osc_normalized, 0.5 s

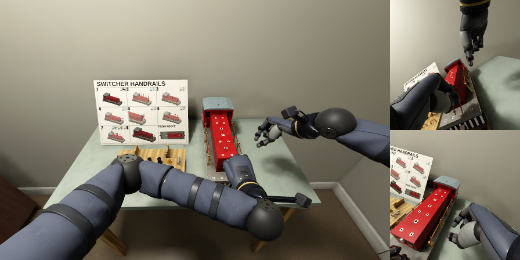R 535 -231 977, 5 42 -90, 100 0 5, 4, tips 15 32 125, 16 60 125, 6 43 74, -10 40 66, -21 39 59. L 451 -147 929, 52 -3 -85, -85 -9 -52, 0, tips 11 -50 121, 20 -44 123, 6 -45 63, -11 -43 56, -22 -42 51. Base. Camera 135 -2 1376, 76 -2 -65, -2 -100 0

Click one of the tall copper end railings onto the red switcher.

[0.000, 0.000, 0.000, 0.000, 0.000, 0.000, 0.91, 0.000, 0.000, 0.000, 0.000, 0.000, 0.000, 0.000, 0.000, 0.000, 0.000, 0.000, 0.000, 0.000, 0.000, 0.000, -0.001, 0.005, -0.005, 0.000, 0.000, 0.000, 1.00, 0.000, 0.000, 0.000, 0.000, 0.000, 0.000, 0.000, -0.003, -0.006, 0.000, 0.000, 0.000, 0.000, 0.000, 0.000, 0.000, 0.000, 0.000]
